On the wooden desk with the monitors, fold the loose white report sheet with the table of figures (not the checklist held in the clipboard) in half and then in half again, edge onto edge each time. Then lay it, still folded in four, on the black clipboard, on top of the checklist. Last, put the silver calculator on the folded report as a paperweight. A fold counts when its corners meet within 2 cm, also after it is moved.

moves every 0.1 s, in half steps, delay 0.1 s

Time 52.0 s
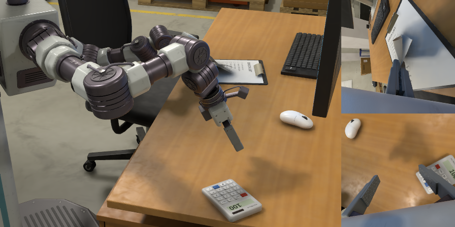C530 R545701567543588519517512402104e466644521 L537716730575553540453585475002e423710715

R521510501506538501500e530528523 L489518496e493512490
R517510499506538501500e527514519 L489514498499500498500
R515512493504538502500e522504516 L490512497
R510516487501538502500e521496514 L493512498
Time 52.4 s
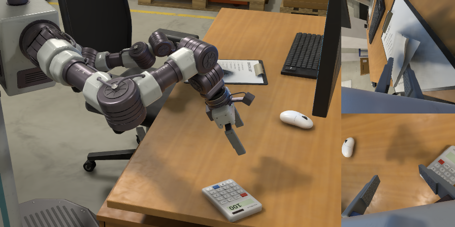C530 R550704567546588512491518402104e472652525 L536721729575553540453585475024e421712714

R507516482498538501500e519488515 L491514494e499502496
R500516477497538502500e518484514 L482510493496500505500e497508500
R495516471494538502500e517480512 L472506489496500511500e497508500
R492518463491538502500e514478512 L463502485492500516500e499504498
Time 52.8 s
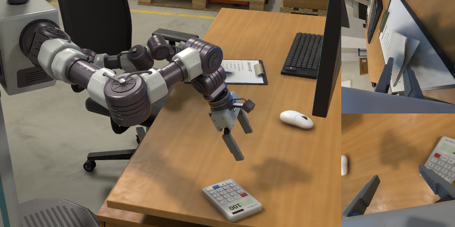C530 R552707564546589500465518408104e475649528 L534724728574554540453584474024e420714713

R488518458491538502500e514476512 L460500480492500516500e500500497
R485518451488538501500e513474513 L456490478491500514500e499498506
R480520447486536501500e513472513 L451478475493500513500e499498506
R476520443484536499500e513472513 L448448474494500509500e505480534
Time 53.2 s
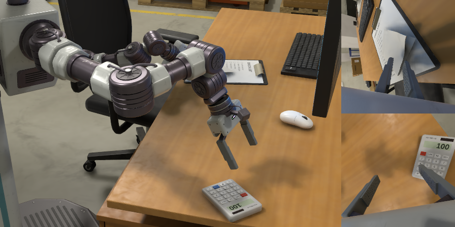C530 R551711557543589485444513418104e477645530 L528724725569562537445578470024e419714714

R474520439484536499500e511472514 L443424475
R472518433482534499500e515478516 L439416499
R471518432482534499500e517480519 L438428525
R469520430480534497500e519482521 L444444558
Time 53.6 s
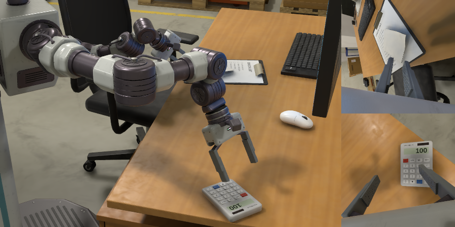C530 R547716544537586464424505435104e479640532 L516712720566567535441574468024e418710724

R470518435482532496500e519486521 L446460581
R478510459488520497500e515492516 L449470594
L447472596
L448470597
